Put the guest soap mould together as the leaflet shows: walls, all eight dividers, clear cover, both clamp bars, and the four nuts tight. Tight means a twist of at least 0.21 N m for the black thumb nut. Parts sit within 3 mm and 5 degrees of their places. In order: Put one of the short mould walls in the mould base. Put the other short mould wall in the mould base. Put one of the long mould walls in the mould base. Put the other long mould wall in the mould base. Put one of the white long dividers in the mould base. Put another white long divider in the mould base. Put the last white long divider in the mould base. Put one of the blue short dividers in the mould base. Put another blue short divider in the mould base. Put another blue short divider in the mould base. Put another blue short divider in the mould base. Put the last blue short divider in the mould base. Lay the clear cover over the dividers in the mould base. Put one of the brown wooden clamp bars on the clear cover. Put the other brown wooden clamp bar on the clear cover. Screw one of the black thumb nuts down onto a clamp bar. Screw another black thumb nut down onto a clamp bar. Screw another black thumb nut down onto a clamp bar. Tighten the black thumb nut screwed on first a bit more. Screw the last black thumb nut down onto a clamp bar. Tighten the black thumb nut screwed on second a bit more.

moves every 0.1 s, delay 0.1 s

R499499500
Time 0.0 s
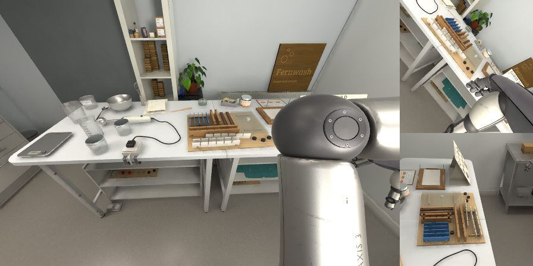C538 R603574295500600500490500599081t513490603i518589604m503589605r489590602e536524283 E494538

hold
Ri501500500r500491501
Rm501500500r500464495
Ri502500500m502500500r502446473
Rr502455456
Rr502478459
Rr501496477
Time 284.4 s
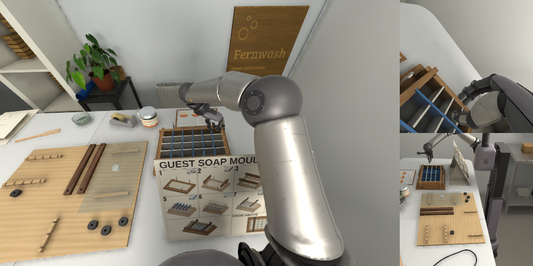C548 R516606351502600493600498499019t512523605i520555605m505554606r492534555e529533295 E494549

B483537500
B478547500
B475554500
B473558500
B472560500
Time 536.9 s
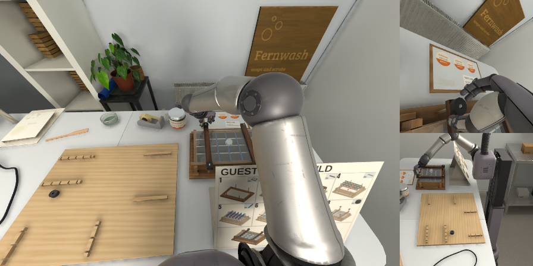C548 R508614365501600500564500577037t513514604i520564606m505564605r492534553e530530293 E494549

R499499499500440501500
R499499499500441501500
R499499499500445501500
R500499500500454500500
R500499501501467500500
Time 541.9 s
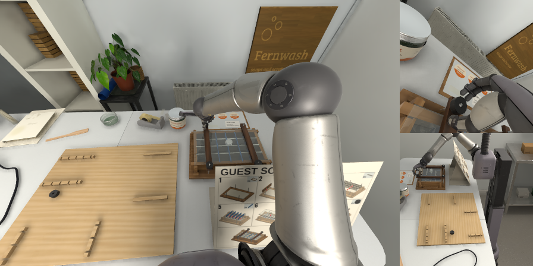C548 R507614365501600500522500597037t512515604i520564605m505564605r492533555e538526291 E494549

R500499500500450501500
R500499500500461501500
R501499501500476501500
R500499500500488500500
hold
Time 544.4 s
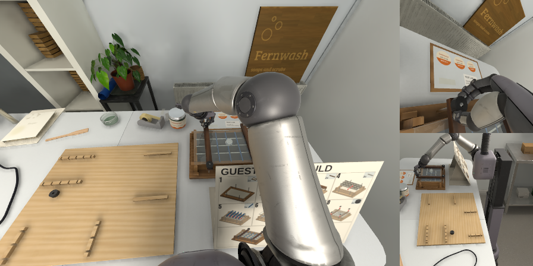C548 R508614365500600500577500563018t510524604i521555604m506554605r492534550e525532294 E494549

R499498500500539500500
R499498499500529500500
R500498499500518500500t508529487r500501499
hold
R500498500
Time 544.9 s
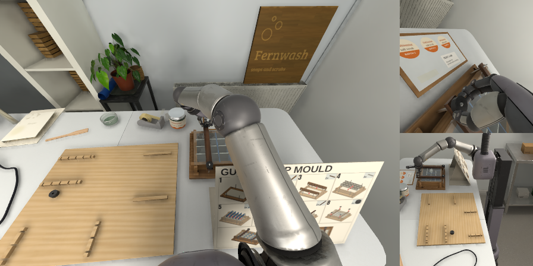C548 R507614365500600499599500513018t510524604i521555605m506554605r492535548e518544299 E494549

hold
Rt508529488r500501499
Rt506522492i498489497m499488495
Rt502508498i499496499m499496498
R500498501500499500500t499499500i500501500m500501500r500499501
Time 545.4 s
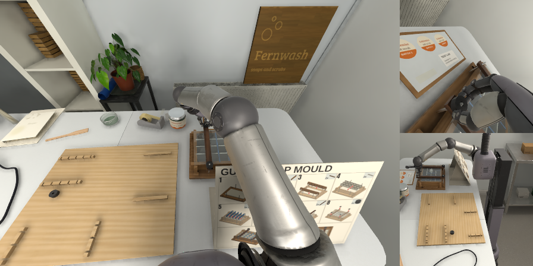C548 R507614365500600499600500509018t512524604i521556605m506554605r492536547e518545300 E494549

R500499500500493500500t500498500i500502500m500502500r500499501
R500499500500486500500t500497500i500503500m501503500
R500499499500475500500t501497500i500504500m501504500
R500499499500466500500t501492500i500507500m500509500r500499503
R500499499500455500500t501494500i499505500m499508499r500499505
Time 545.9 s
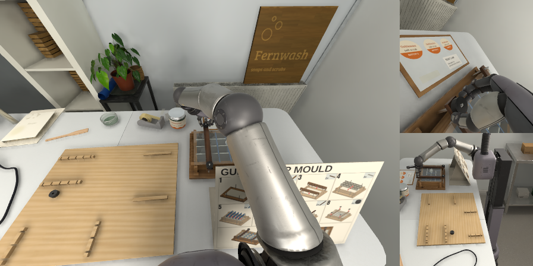C548 R507614365501600500598499522026t511520604i521559605m506558606r492535548e520541298 E494549

R499499499500447500500t501496500m499504499e525466485
R499498498499442500500r500500505
R499498498499440500500m500499500r500500503
R499499498500440500500
R499499499500440501500e549491494
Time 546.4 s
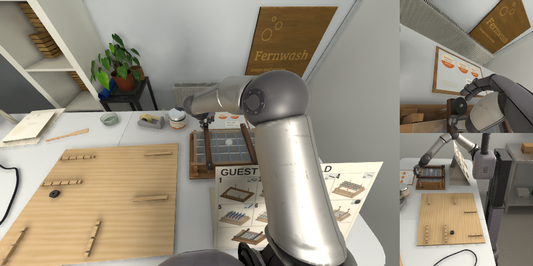C548 R507614365501600499555500583037t512515604i520564605m505564605r492534554e531529293 E494549

R499499498500441501500
R500499499500442501500r500500501
R500499499500450501500
R500499500500461501500
R501499501500476500500
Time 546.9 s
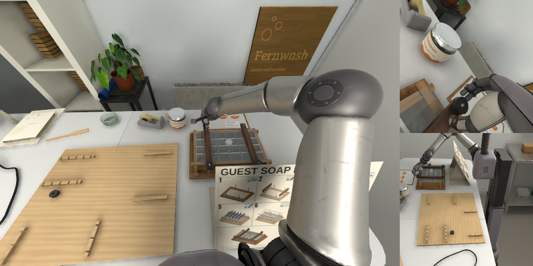C548 R507614364501600500473500596037t512515604i520564605m505564605r492534555e554530293 E494549

R500499500
hold
hold
hold
Rt500503500i500497500m500497500
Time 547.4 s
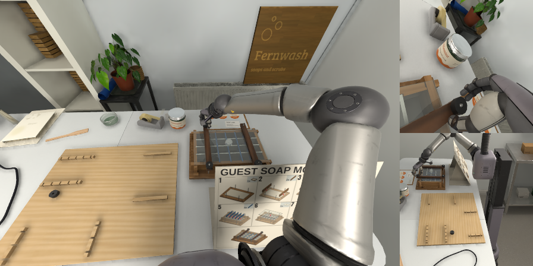C548 R507614365501600500453500588037t512515604i520564605m505564605r492534556e563537294 E494549

R499500499t500505500i500495500m500496500
R499500499i500495500m500496500
Rt500504500i500495500m500496500
R499500499t500504500i500495500m500496500
R499500499500501500500i500495500m500496500
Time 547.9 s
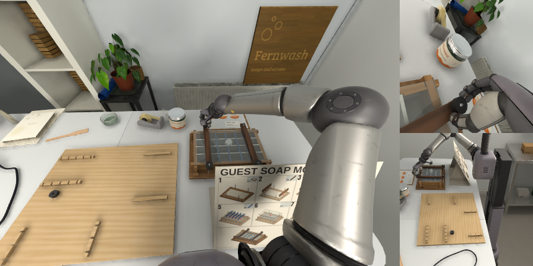C548 R507614365501600500453500588028t512519604i520559605m505559605r492534556e563537294 E494549

R499500499500507500500t500504500i500499500m500496500
R499500498500515500500t500499500i500499500m500501500
R499500498500527500500t501511497i499493498m500496498r500500499e459473493
R499499498500537500500t503522493i498487496m499490496r500500497
R500499499500549499500t504529488i498484494m499485494
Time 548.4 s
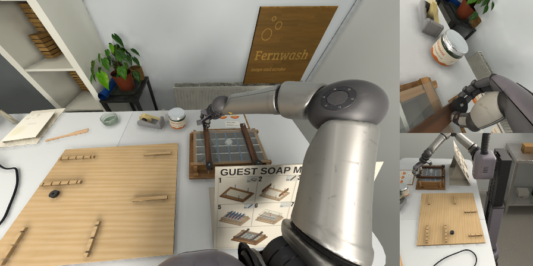C548 R507614365500600500462500593024t512521604i520557606m505558605r492534556e557532293 E494549

R500499500501559499500
R501499500501565499500i498484494m500485494r500500498
R501498500501567499500t502524490i497486495m500487495r500500498e446511505
R501499499501567500500t502526489i497486495m500487495r500500498
R501499499500565500500t502528488i497485495m499486494r500500498
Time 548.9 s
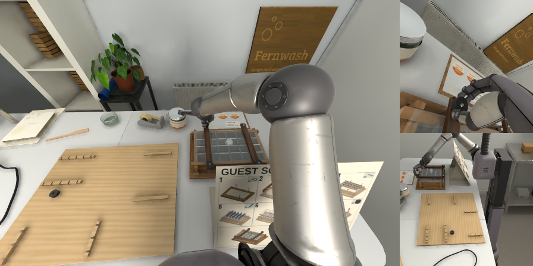C548 R508614365501600499548500588019t513524604i521554605m505556605r492534552e533528292 E494549

R500499498500559500500m499487495r500500498
R500499498500551500500r500500498
R500499497500539499500
R500499497500529499500r500501498
R500499497500517500500t502525490i498488496m500488495
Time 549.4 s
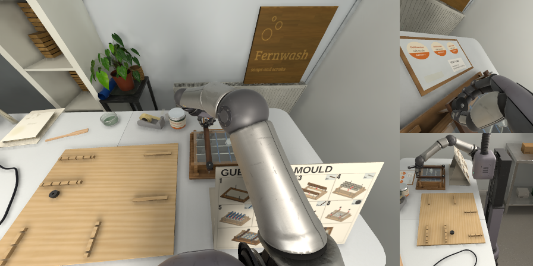C548 R507614365500600500597500524019t513524604i520554605m504556605r492534549e520541298 E494549

R501499497500508500500t502527489i498486495m500487494
Rt502528488m500486494r500501499
hold
hold
R500499498500500500500
hold
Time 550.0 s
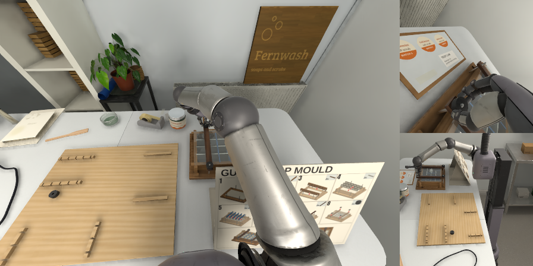C548 R507614365500600499600500508019t513524604i521554605m505556605r492536547e519545299 E494549

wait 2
Rt501518494i498491497m500491497
R500499498500497500500t500503500i500498500m500498500
R500498498500492500500t500499500i500501500m500501500
R500499499500484500500t500498500i500503500m500502500
R500499499500474500500t500497499i500504499m500504499
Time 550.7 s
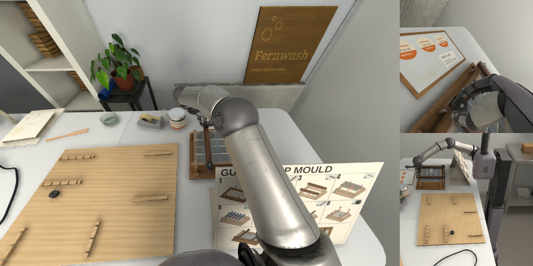C548 R507614365500600500600500510021t513522604i521555606m505556605r492536547e519545299 E494549

R500499499500465500500t499494500i500507500m500506500r500499501
R500498499500455500500t499493500i499507500r500499504
R500498499500447500500e525467485
R499499498500442500500t500498500r500500505
R499499498500440500500m500501500r500499505
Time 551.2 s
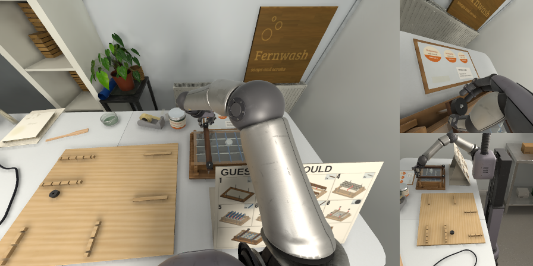C548 R508614365501600500581500559036t513515604i521563605m505563605r492535550e525534295 E494549

R499499498500440500500
R499499499500440501500e549491495
R499499498499441501500r500500501
R499499499500443501500
R500499499500450500500
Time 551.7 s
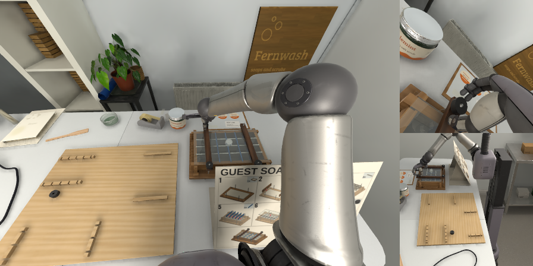C548 R507614365501600500505500600037t513515604i520564605m505564605r492534555e544527292 E494549

R501499500501461500500
R501499500501475500500
hold
hold
hold
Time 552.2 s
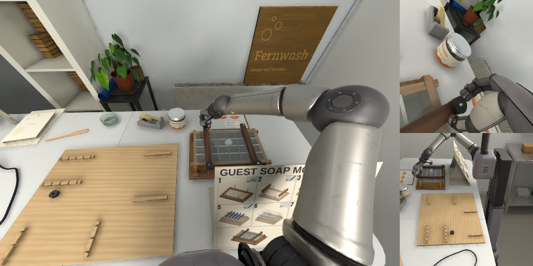C548 R507614365501600501453500588037t513515604i520564605m505564605r492534555e563536294 E494549

hold
Rt500503500i500497500m500497500
Rt500505500i500495500m500495500
hold
Rt500504500i500495500m500495500
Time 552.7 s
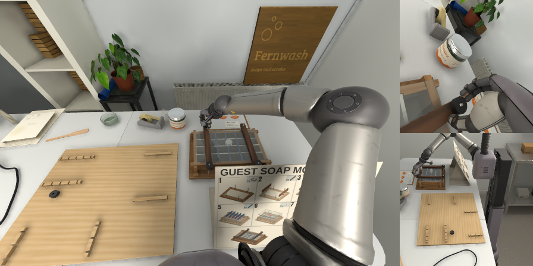C548 R507614365501600501453500588032t513517604i520561605m505561605r492534555e563537294 E494549

Rt500503500i500495500m500495500
Rt500503500m500495500
Rt500503500i499500500m500495500
R499500499t500501500m500500499
Rt500509498i499495499m500495498
Rt502520494i499489497m500490496r500500497
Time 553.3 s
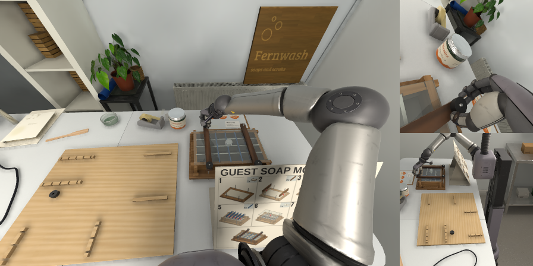C548 R507614365501600501453500588023t513521604i520557605m505556605r492534555e563537294 E494549

Rt502521493i499488497m500489496
Ri499488497m500489496
Rt502521493m499489496r500500498
Rr500500498
R499499499500501500500t503522492i498488496m499488495r500500498
R499499499500507500500t503523492r500500498
R499499498499514500500i498487496r500500498
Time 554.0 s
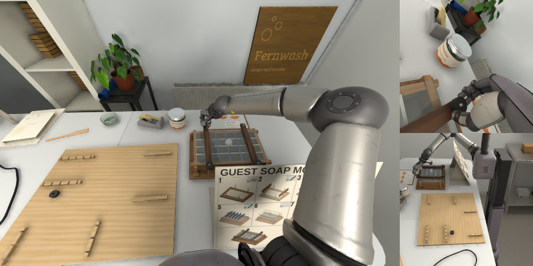C548 R507614365500600501453499588019t512523604i520555605m504554605r492534550e563537294 E494549

R499500498499526500500t503524491r500500498e461475494
R499500498500536500500t504525491r500501498
R499499498500548499500t504527489i497485495m500487494
R499499499500558499500t505528488i497484494m500486493
R499499499500564499500r500501499
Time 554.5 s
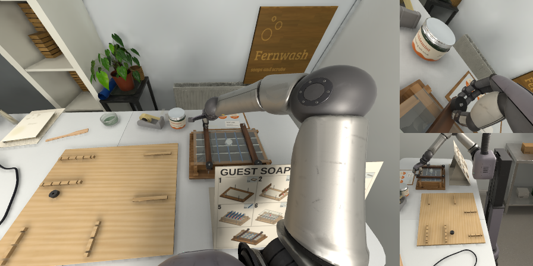C548 R507614365500600499499501600019t512523604i520555605m505554605r492535548e548528292 E494549

R499499499501567499500m500486494
R499499499501567499500e451520510
R499499500501566500500
R499499500500560500500
R499499500500553500500
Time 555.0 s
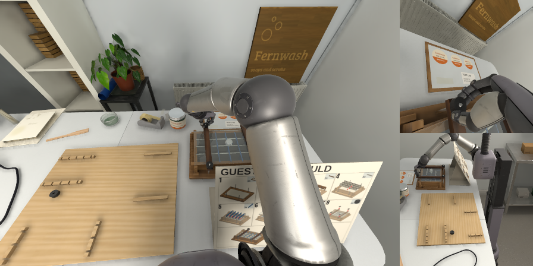C548 R508614365501600500582500558019t512522604i521554605m506553605r492536547e526532294 E494549

R499500500500541500500
R499500499500531500500
R499500499500519500500t507529488i497486495
hold
hold
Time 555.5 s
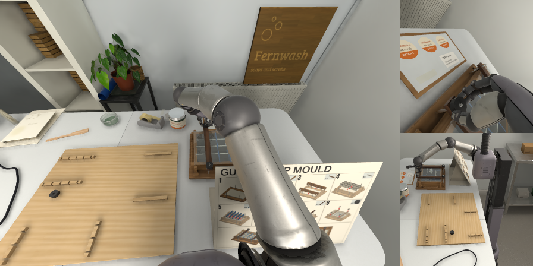C548 R508614365501600499599499510019t512523604i520554605m506553605r492536547e519544299 E494549

hold
Rt504524491i498488496m499489495
R499499501500499501500t501510498i499495499m500496499
R499499500500493501500t500499500i500501500m500501500
R499499500500486500500t500498500i500502500m500502500e502487494
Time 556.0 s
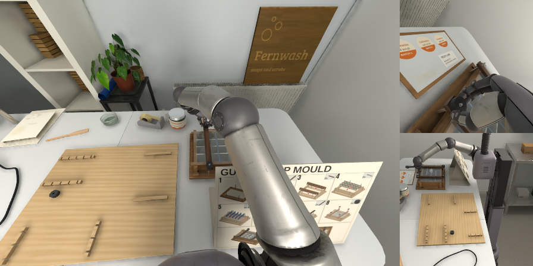C548 R507614365500600499600500509020t513522604i520555606m506554605r492536547e519545300 E494549

R499499500500475500500t500497500i500503500m500503500
R499500500500466500500t500496500i500504500m500504500
R500499499500455500500t500493500i500508500m500509500r500499503
R500499499500447500500t500495500i500505500m500509499r500498505e524467484
R500498498500442500500m500506500r500498507
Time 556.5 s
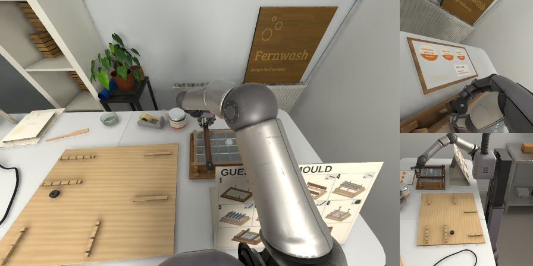C548 R508614365501600500585500552033t513516604i520562606m505561605r492535548e522536296 E494549

R500499498500440500500t499500500m500501500
R499499498500440500500r500500504
R499499498500440501500e548491496
R499499499500441501500
R499499499500443501500
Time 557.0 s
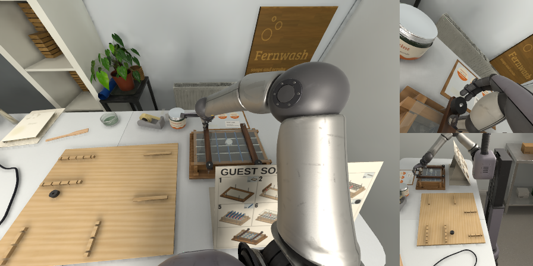C548 R507614365501600500514500599036t512515604i520563606m505564605r492534555e538526291 E494549

R499499499500451500500
R500499500500461500500
R500499500500475500500
R500499500
hold
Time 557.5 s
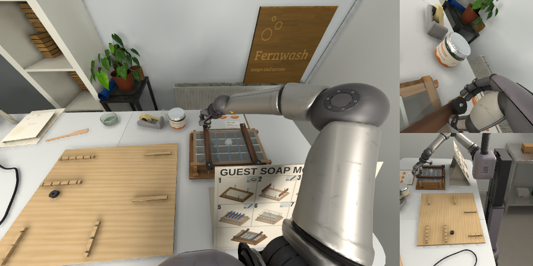C548 R507614364501600500454500589036t512515604i520563606m505564605r492534555e561535294 E494549

hold
hold
R499500499t500503500i500496500m500497500
R499501500t500505500i500494500m500495500
Ri500494500m500495500
R499500499t500504500i500494500m500495500
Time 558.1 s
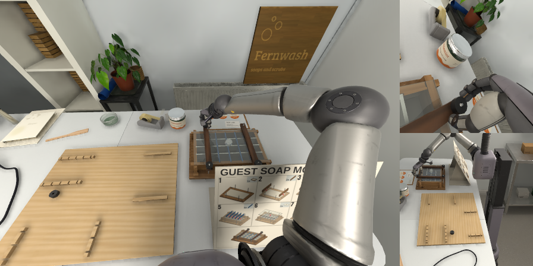C548 R507614365501600500453500588032t512517604i520560606m505562605r492534555e563536294 E494549

Rt500504500i500494500m500495500
R499500498500501500500t500504500i500498500m500495500
R499500499500507500500t500504500i500499499m500499500
R499500499500515500500t500505499i499494499m500497499
R499500498500527500500t502516495i498488496m499492496r500500498e457473493
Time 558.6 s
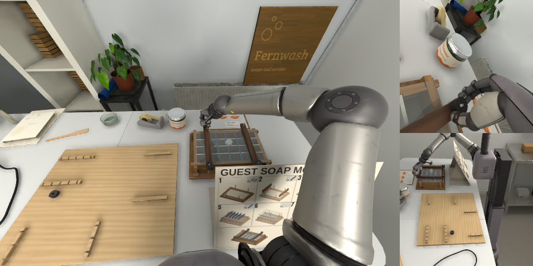C548 R507614365500600500455500589023t512521605i520556606m505557606r492534555e562536294 E494549

R499500499500538500500t503527490i498483495m499486494
R500499499500550499500t504529488i498482494m499485494r500500497
R500499499500559499500m500485494
R500499499501564499500m500485494r500500498
R500499499501566499500r500500498e447511505
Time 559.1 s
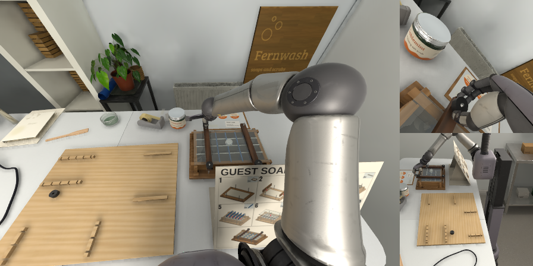C548 R507614365501600499510501599018t511524604i522553606m505555605r492534553e541526291 E494549

R500499499501567500500t505529488i495484494r500500498
R500499499500566500500
R500499499500559500500t506529487r500500498
R500499498500550500500
R499499498500539499500
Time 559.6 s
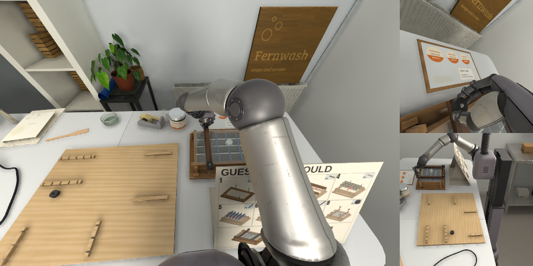C548 R508615365500600499588500548019t511523604i521553606m505555605r492534550e523536296 E494549

R499499498500529499500r500501498
R499499498500517500500t506526489i497485494m499488494
R500499498500508500500t505520493i497487495m500490496
Rr500501499
hold
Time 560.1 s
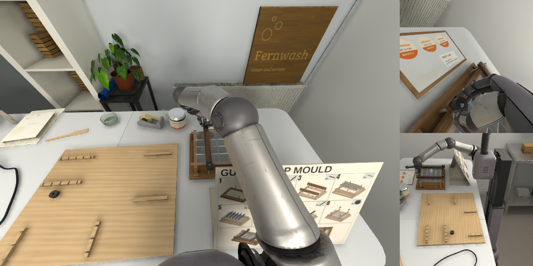C548 R507615365500600499600500509019t512523604i521554606m504555605r492535548e518545299 E494549

Rt504521493
Rt503516495i498490497m500493497
Rt501506499i499497499m500497499
R499499499500499500500t500499500i500501500m500501500
R499499499500493500500t500498500i500502500m500502500
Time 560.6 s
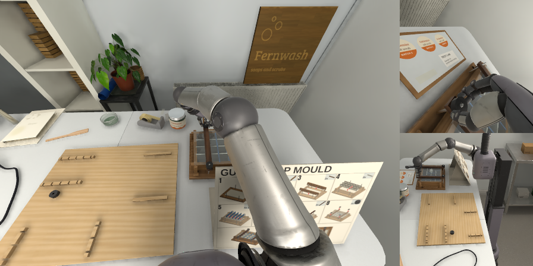C548 R507615365500600499600500509020t513522604i521554606m505555605r492536547e518545300 E494549

R499499499500486500500t500497500i500503500m500503500
R500499499500475500500t500496500i500504500m500504500
R500499499500466500500t500493500i499508500m500508500r500499504
R500498499500455500500t500495500i499506500m500505500r500498505
R500498499500447500500r500498506e525467484
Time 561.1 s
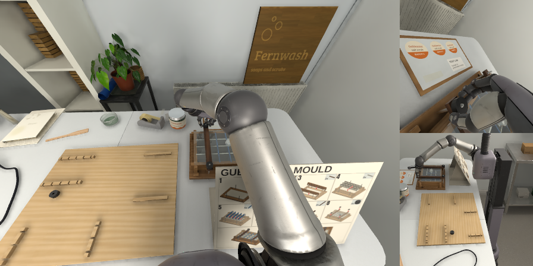C548 R508615365501600499594500533030t513518604i521560606m505561605r492535548e521539297 E494549

R500498498500442501500r500499505
R500498498500441501500
R499498498500440501500
R499499499500440500500t500501500r500500501e547491495
R499499499500441500500
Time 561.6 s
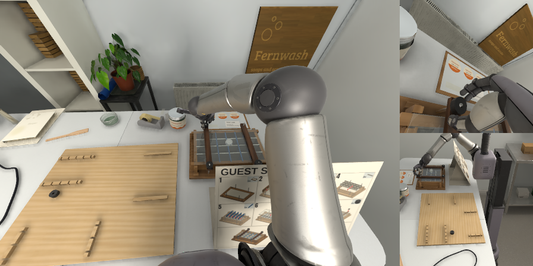C548 R507614365501600500539500592037t513514604i520564606m505564605r492534555e535527292 E494549

R499499499500443500500
R499499499500451501500
R500499500501460501500
R501499501501475501500
hold
